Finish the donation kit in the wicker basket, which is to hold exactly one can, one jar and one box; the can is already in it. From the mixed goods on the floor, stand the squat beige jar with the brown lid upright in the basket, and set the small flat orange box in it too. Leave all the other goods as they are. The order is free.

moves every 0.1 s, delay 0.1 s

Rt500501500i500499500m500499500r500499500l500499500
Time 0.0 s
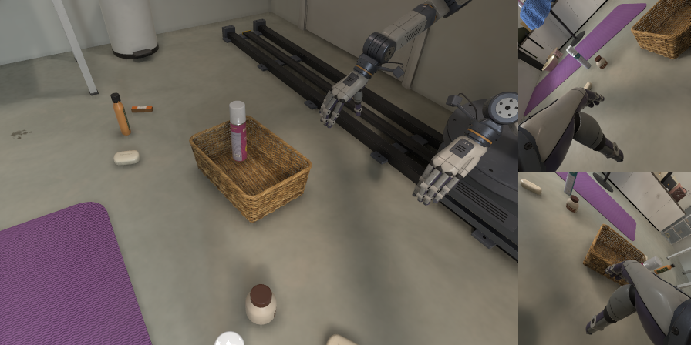C543 R565658481500600500413500450096t515488623i521606624m504606625r487607622l472604602e648588543 L609658405500600500586500550096t515512623i521394624m504394625r487393622l472396602e694629368

R493498498500499500500t500511501i500488501m500488500r500488500l500491505 L500496494
R481495495500497500500t500512501i500486501l500492504 L499490485
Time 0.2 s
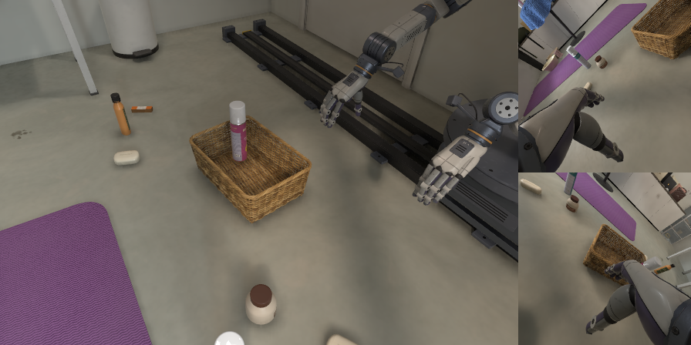C543 R565658481500600500413500450096t515489623i521604625m504605625r487606622l472603603e648588543 L609657405500600500587500550096t515512623i521394624m504394625r487393622l472396602e694629368

R467491492500494500500t500512501i500489500m500488500r500489500 L498482473
R457489490500492500500t500506500m500495500l501495502 L497476464
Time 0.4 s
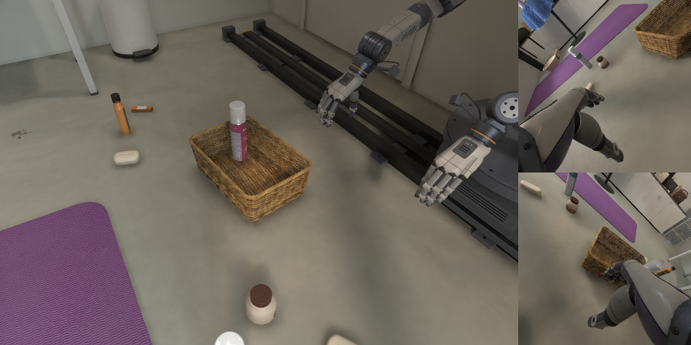C543 R560657479500600500415500448080t515499624i521593625m504595625r488595622l472596607e644588544 L608655401500600500587500550096t515512623i521394624m504394625r487393622l472396602e694629366

R450486488500490500500t500501500i500499500m500499500r500496500l500498501 L497472459
R449485488500490500500t500509500i500495500m500498500 L498472458e497495473
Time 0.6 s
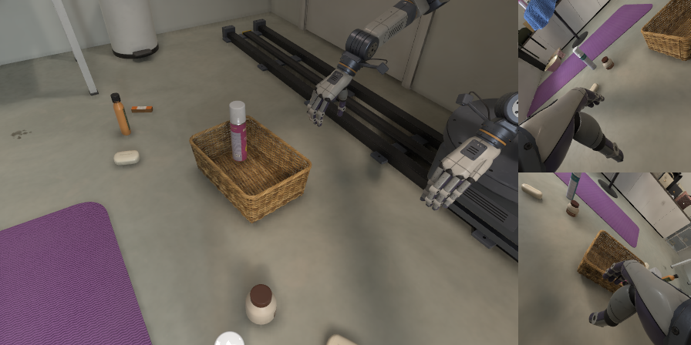C543 R551654477500600500418500442073t515503624i521590625m504592625r488592622l473592608e633586545 L608649393500600500587500550096t515512623i521394624m504394625r487393622l472396602e695628362

R449484488500490500500t500501500i500499500 L498471457e496494472
R450485488500491500500 L499472458e495493473
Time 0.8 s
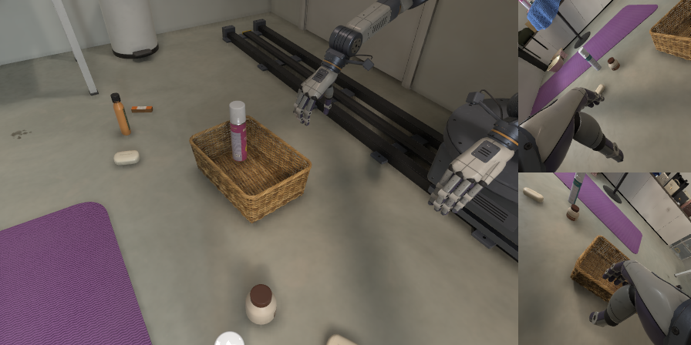C543 R540651474501600500423501436068t515506625i521588625m504591625r488591622l473592608e619582544 L608643384500600500587500550096t515512623i521394624m504394625r487393622l472396602e694628357

R450485489500491501500t500497500i500502500e458499482 L499471458
R450486489499491501500e465511476 L498471457
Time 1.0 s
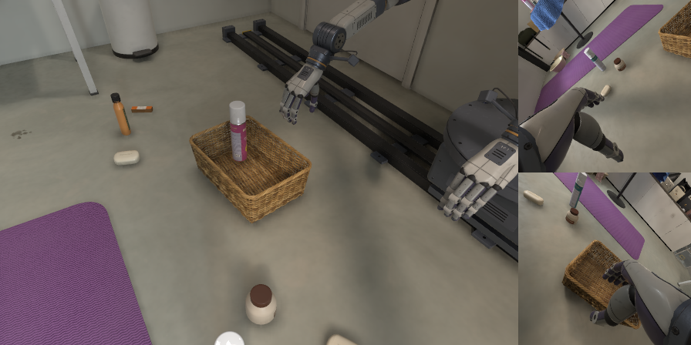C543 R529648472501600501427501431070t515505624i521589625m504590625r488591622l472592608e608579542 L607637376500600500587500550096t515512623i521394624m504394625r487393622l472396602e693626351

R448486488499490500500e466518470 L498471457
R448486487500490500500 L497472459
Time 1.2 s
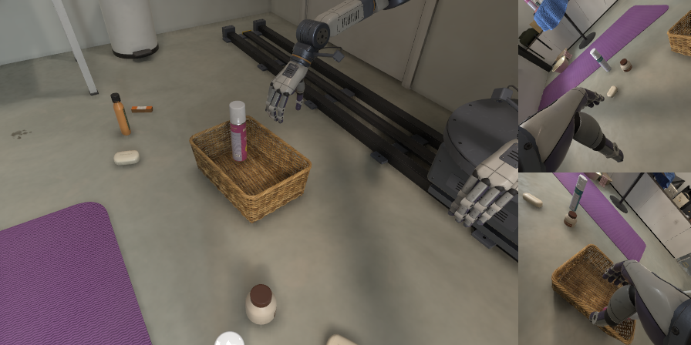C543 R519645469501600500432500426071t515504625i521589625m504590625r488591622l472592608e601581537 L607631366500600500587500550096t515512623i521394624m504394625r487393622l472396602e692624345

R449485487500490501500 L498476465
R450485488500491501500 L498481473
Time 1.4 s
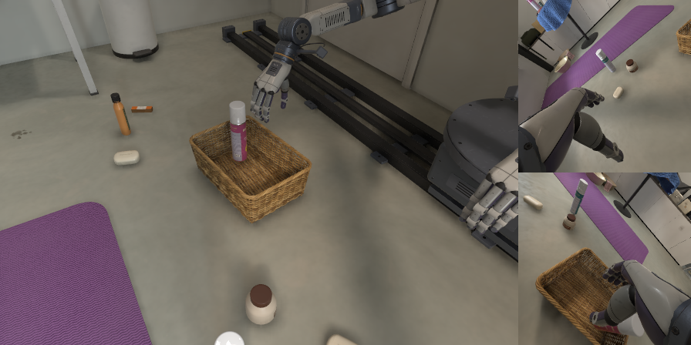C543 R508642467501600500438501421071t515504625i521589625m504590625r488591622l472592608e593585530 L606625358500600500587500550096t515512623i521394624m504394625r487393622l472396602e691622340

R456488489500492501500 L500489483
R466490491500494501500 L500495493
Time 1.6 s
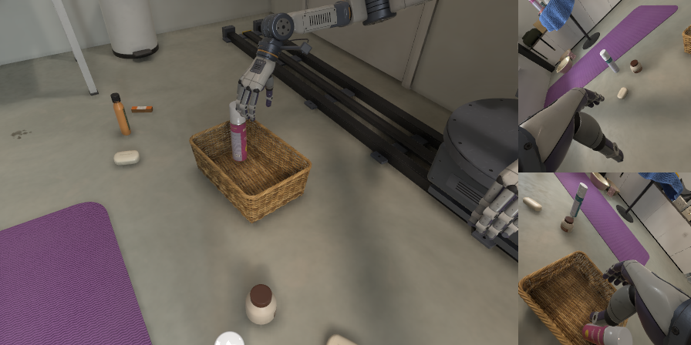C543 R498639464501600500443501418071t515504625i521589625m504590625r488591622l472592608e585588521 L606622353500600500587500550096t515512623i521394624m504394625r487393622l472396602e690621337

R480494495500497501500 L500499499
R491497498
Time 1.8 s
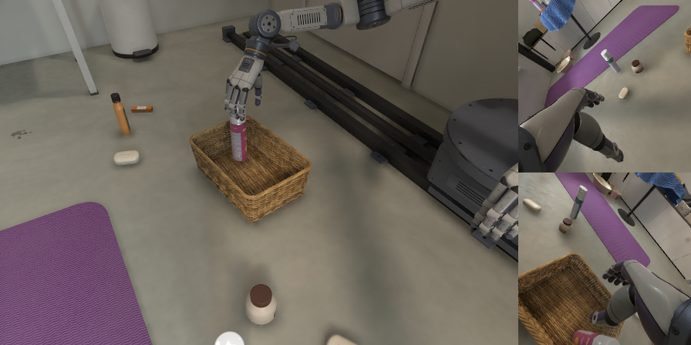C543 R492638462501600500447500415071t515504625i521589625m504590625r488591622l472592608e579588513 L606621352500600500587500550096t515512623i521394624m504394625r487393622l472396602e690620336

hold
hold
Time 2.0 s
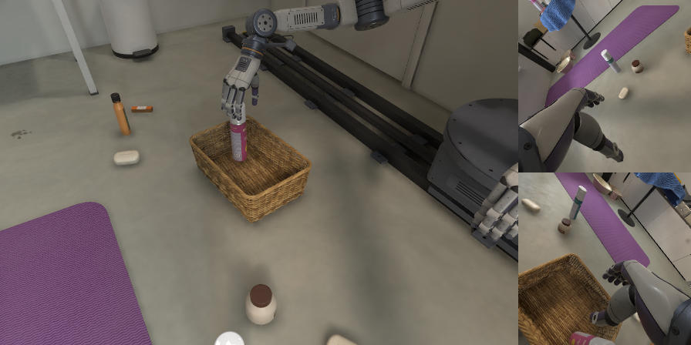C543 R491637462500600500447500415071t515504625i521589625m504590625r488591622l472592608e578587511 L606621352500600500587500550096t515512623i521394624m504394625r487393622l472396602e690620336

hold
B500499500
B500496501
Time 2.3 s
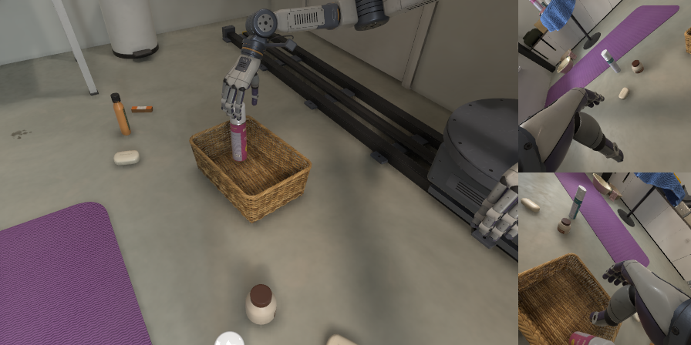C543 R491637462500600500447500415071t515504625i521589625m504590625r488591622l472592608e578587511 L606621352500600500587500550096t515512623i521394624m504394625r487393622l472396602e690620336

B500491503
B500486505
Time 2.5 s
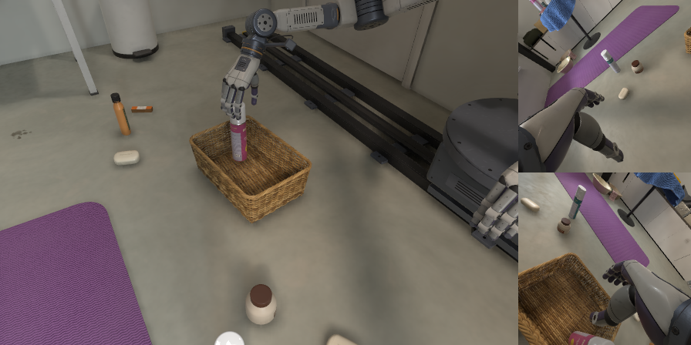C543 R490637463500600500447500415071t515504625i521589625m504590625r488591622l472592608e577587511 L606621353500600500586500550096t515512623i521394624m504394625r487393622l472396602e689620336

B500481506
B500477508
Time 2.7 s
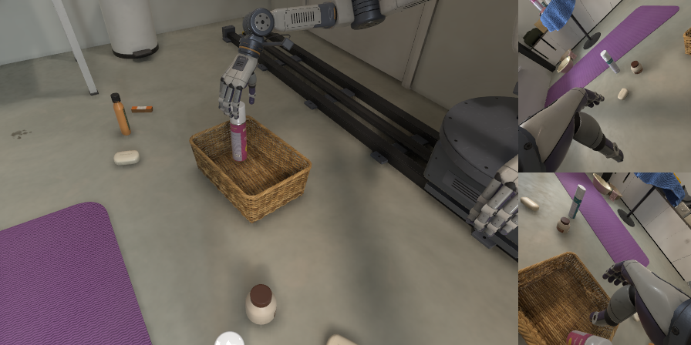C543 R488637464500600500448500415071t515504625i521589625m504590625r488591622l472592608e575587513 L605621355500600500586500551096t515512623i521394624m504394625r487393622l472396602e689620339

B500473509
B499469510
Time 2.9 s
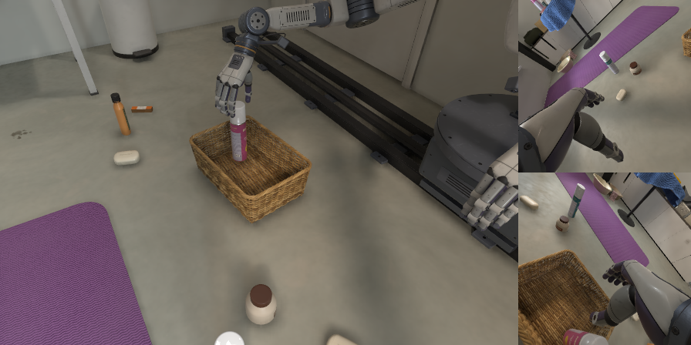C543 R485637466500600500449500414071t515504625i521589625m504590625r488591622l472592608e572587516 L603621359500600500585500552096t515512623i521394624m504394625r487393622l472396602e687620343

B499465512
B499460513
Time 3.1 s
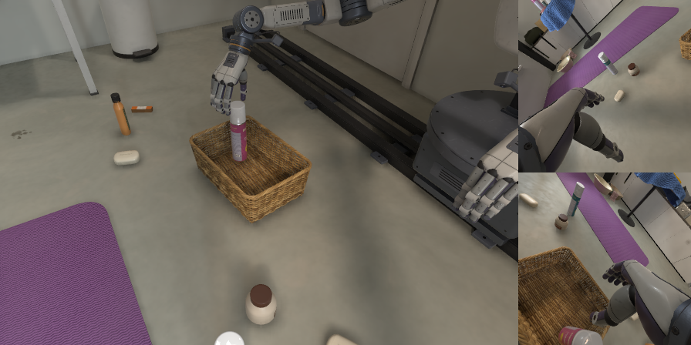C543 R482637469500600500450500413071t515504625i521589625m504590625r488591622l472592608e568587520 L601621364500600500585500553096t515512623i521394624m504394625r487393622l472396602e686620349

B498456515
B497452516
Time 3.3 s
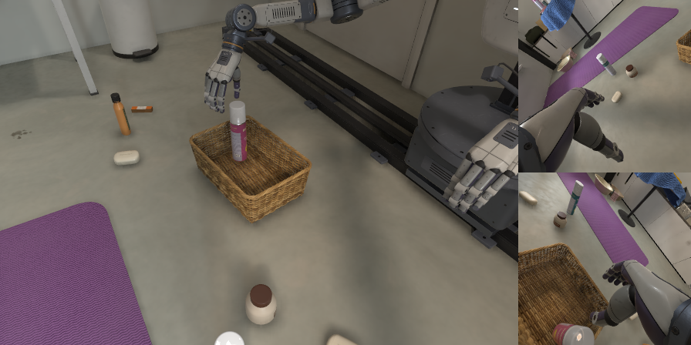C543 R477637473500600500452500412071t515504625i521589625m504590625r488591622l472592608e562587525 L598621370500600500583500555096t515512623i521394624m504394625r487393622l472396602e683620356

B497449517
B496445518
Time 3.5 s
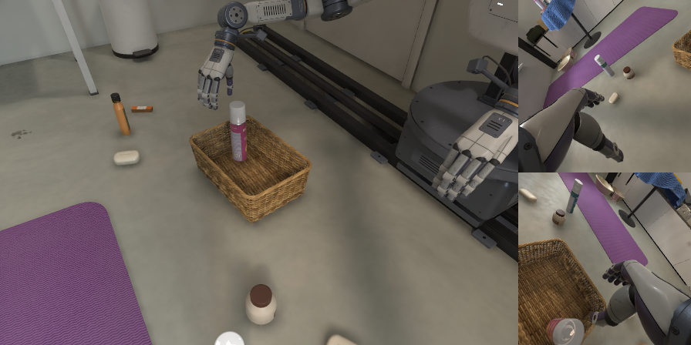C543 R471637477500600500454500411071t515504625i521589625m504590625r488591622l472592608e556587531 L595621377500600500582500557096t515512623i521394624m504394625r487393622l472396602e681620365

B495442519
B494439520
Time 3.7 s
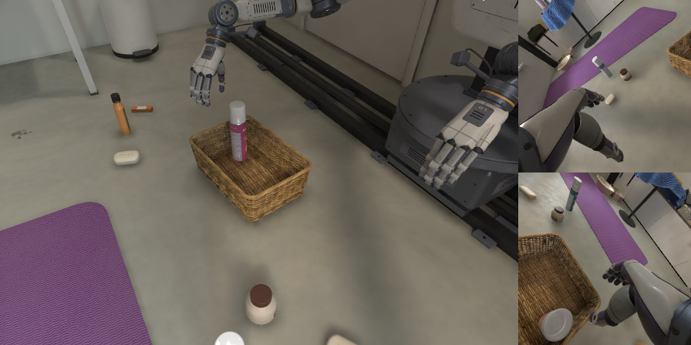C543 R465637482500600500456500410071t515504625i521589625m504590625r488591622l472592608e548587538 L592621385500600500581500559096t515512623i521394624m504394625r487393622l472396602e677620375

B493437520
B491433522
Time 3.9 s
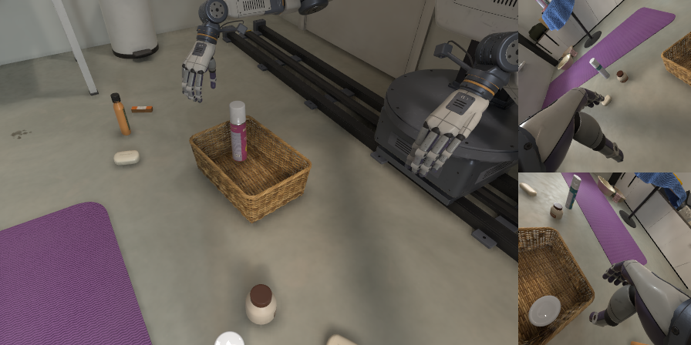C543 R458637487500600500459500409071t515504625i521589625m504590625r488591622l472592608e540587546 L588621394500600500579500562096t515512623i521394624m504394625r487393622l472396602e673620387

B490431522
B489429523
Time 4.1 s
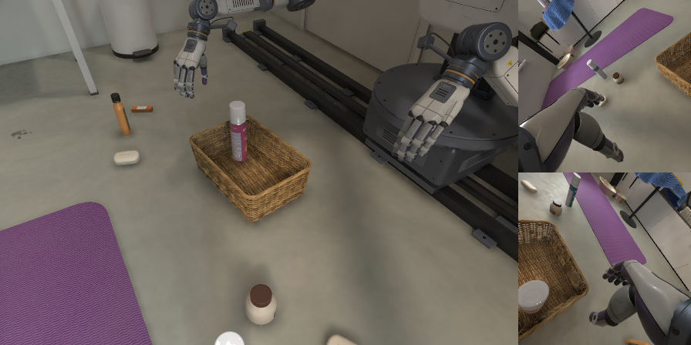C543 R451637494500600500462500408071t515504625i521589625m504590625r488591622l472592608e531587554 L583621405500600500577500564096t515512623i521394624m504394625r487393622l472396602e669620400

B487428523
B485427524
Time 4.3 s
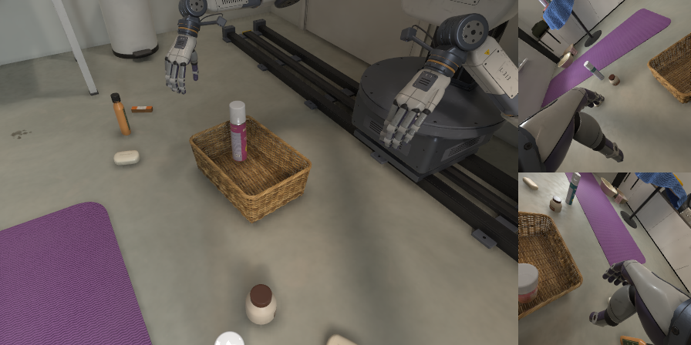C543 R443637500500600500465500406071t515504625i521589625m504590625r488591622l472592608e521587563 L579621416500600500575500567096t515512623i521394624m504394625r487393622l472396602e665620413

B484427524
B483426525
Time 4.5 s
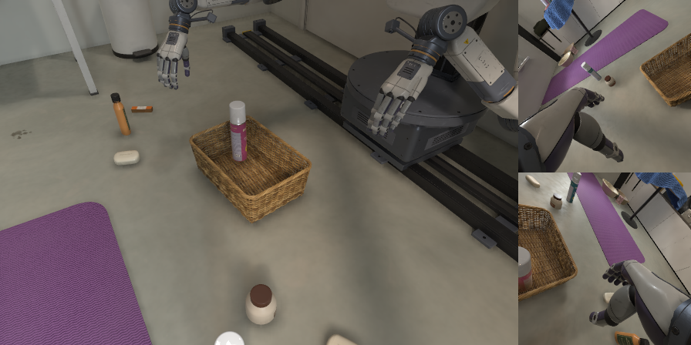C543 R436637507500600500468500405071t515504625i521589625m504590625r488591622l472592608e511587573 L574621428500600500572500569096t515512623i521394624m504394625r487393622l472396602e660620428

B481425525
B480426525
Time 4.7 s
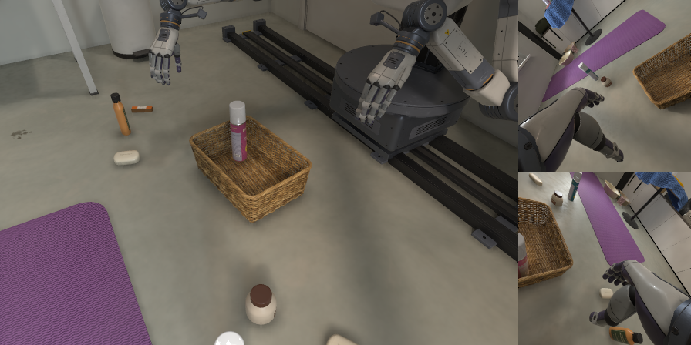C543 R428637514500600500472500404071t515504625i521589625m504590625r488591622l472592608e501587582 L569621440500600500569500572096t515512623i521394624m504394625r487393622l472396602e655620443

B479426525
B477426525
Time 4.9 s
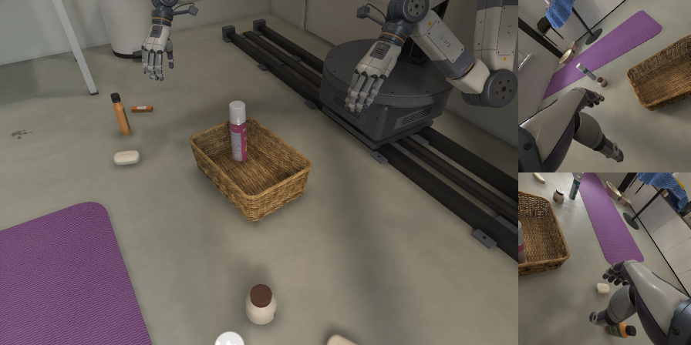C543 R421637521500600500476500403071t515504625i521589625m504590625r488591622l472592608e491587592 L565621452500600500567500574096t515512623i521394624m504394625r487393622l472396602e650620458

B475428524
B475429524
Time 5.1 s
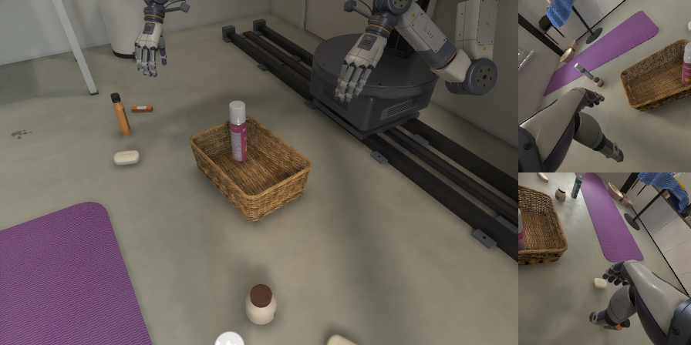C543 R414637528500600500479500402071t515504625i521589625m504590625r488591622l472592608e481587602 L560621465500600500564500577096t515512623i521394624m504394625r487393622l472396602e645620474

B474430524
B473432523
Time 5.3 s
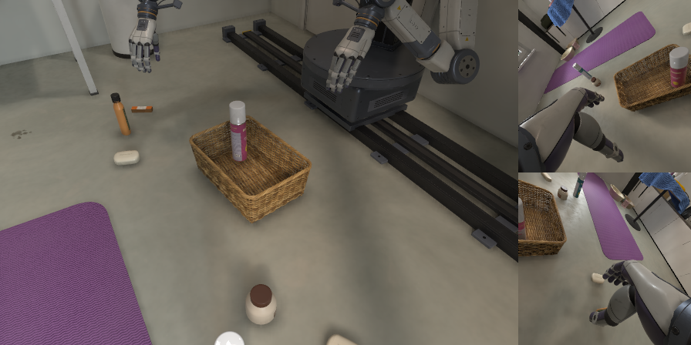C543 R407637535500600500483500402071t515504625i521589625m504590625r488591622l472592608e472587611 L556621477500600500561500579096t515512623i521394624m504394625r487393622l472396602e640620489

B473436522
B474439522
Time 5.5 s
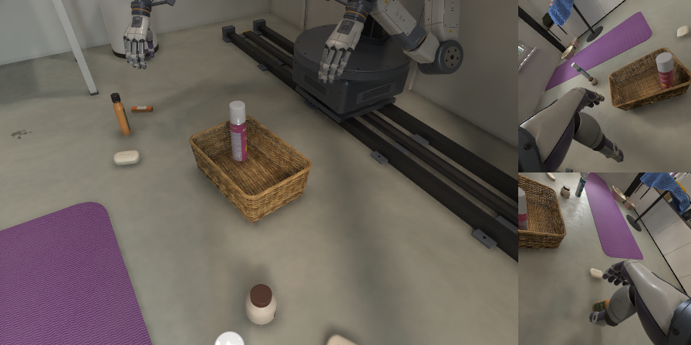C543 R401637542500600500486500401071t515504625i521589625m504590625r488591622l472592608e463587620 L551621489500600500559500581096t515512623i521394624m504394625r487393622l472396602e635620504

B474441521
B473443520
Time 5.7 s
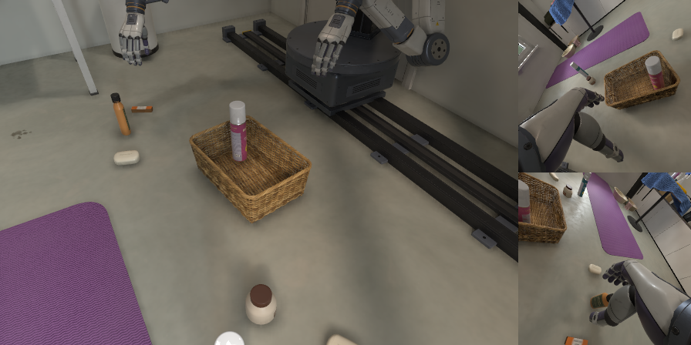C543 R396637548500600500489500401071t515504625i521589625m504590625r488591622l472592608e454587628 L548621500500600500556500583096t515512623i521394624m504394625r487393622l472396602e631620518

B473446519
B474450518
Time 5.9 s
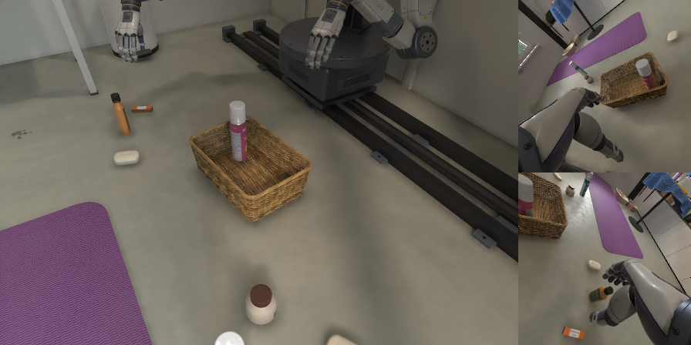C543 R391637554500600500492500400071t515504625i521589625m504590625r488591622l472592608e447587636 L544621511500600500553500585096t515512623i521394624m504394625r487393622l472396602e627620531

B475454517
B477457517
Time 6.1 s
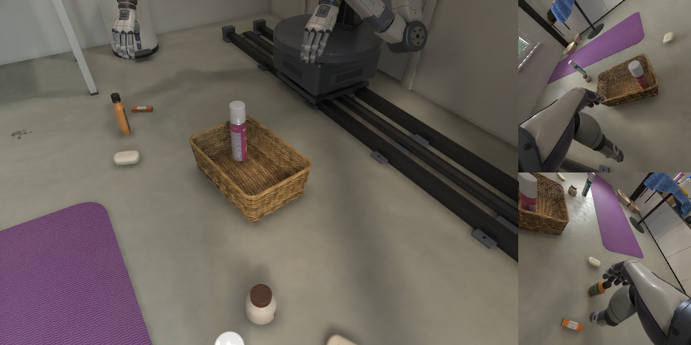C543 R387637560500600500495500400071t515504625i521589625m504590625r488591622l472592608e440587643 L541621520500600500551500586096t515512623i521394624m504394625r487393622l472396602e623620543

B478460515
B479464514
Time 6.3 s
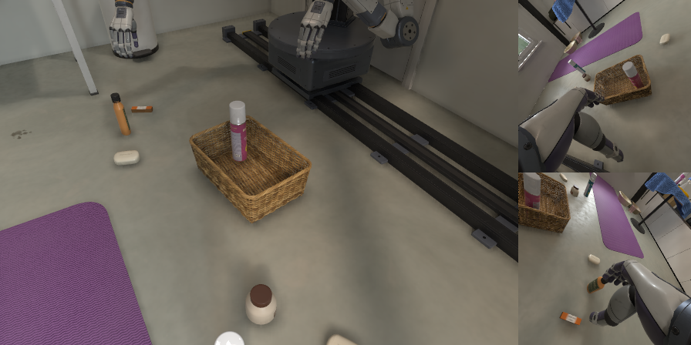C543 R383637564500600500497500400071t515504625i521589625m504590625r488591622l472592608e434587649 L538621528500600500549500587096t515512623i521394624m504394625r487393622l472396602e619620554

B480467513
B483471511
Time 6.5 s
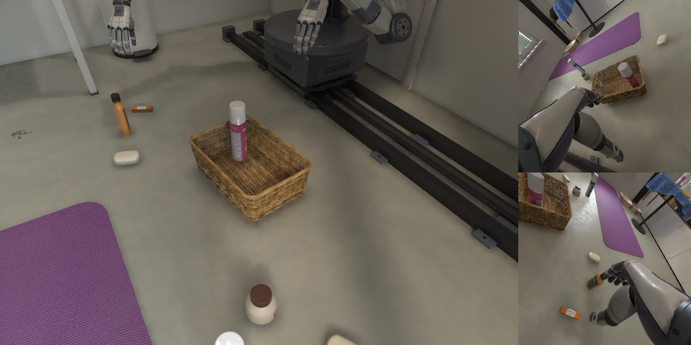C543 R380637568500600500499500400071t515504625i521589625m504590625r488591622l472592608e430587654 L536621535500600500547500588096t515512623i521394624m504394625r487393622l472396602e616620563

B485475509
B487479508
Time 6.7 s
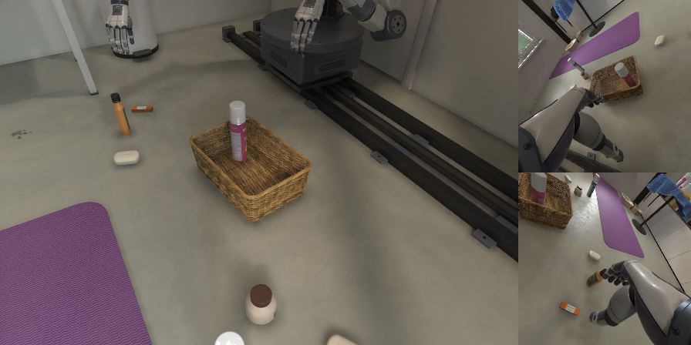C543 R378637571500600500501500400071t515504625i521589625m504590625r488591622l472592608e426587658 L534621541500600500546500589096t515512623i521394624m504394625r487393622l472396602e614620570

B489483507
B491487505
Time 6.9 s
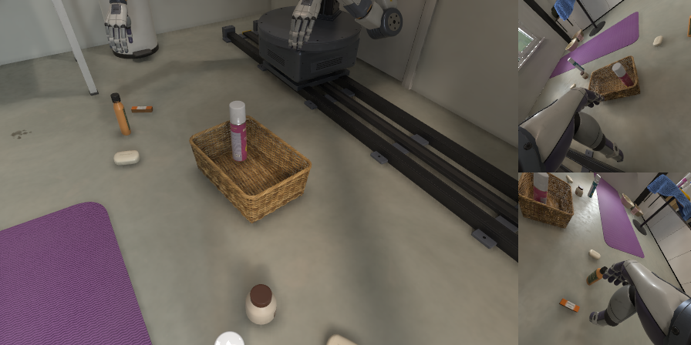C543 R376637573500600500502500400071t515504625i521589625m504590625r488591622l472592608e423587661 L533621545500600500545500589096t515512623i521394624m504394625r487393622l472396602e612620575

B494491504
B497494502
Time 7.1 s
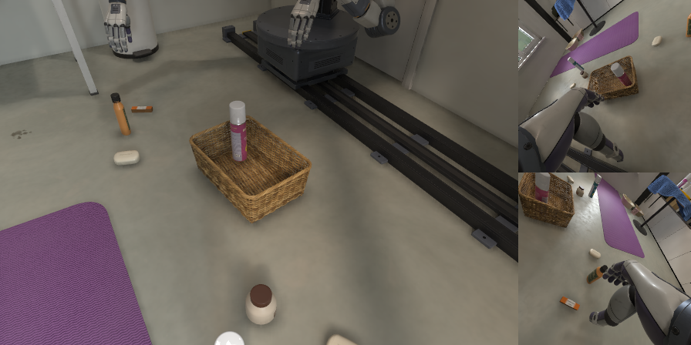C543 R375637575500600500502500400071t515504625i521589625m504590625r488591622l472592608e421587663 L532621547500600500544500590096t515512623i521394624m504394625r487393622l472396602e611620579

hold
hold
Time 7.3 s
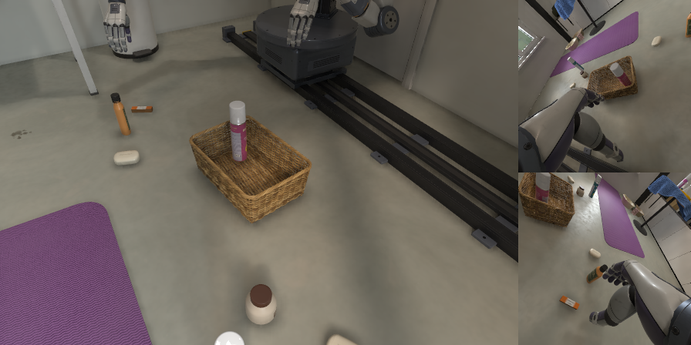C543 R375637575500600500503500400071t515504625i521589625m504590625r488591622l472592608e420587664 L532621548500600500544500590096t515512623i521394624m504394625r487393622l472396602e610620581

hold
hold
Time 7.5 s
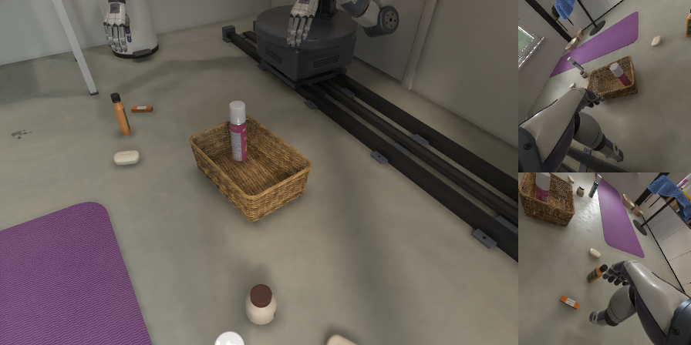C543 R375637575500600500503500400071t515504625i521589625m504590625r488591622l472592608e420587664 L532621548500600500544500590096t515512623i521394624m504394625r487393622l472396602e610620581

hold
R500502500 L500502500
R500507500e500507500 L500507500e500507500
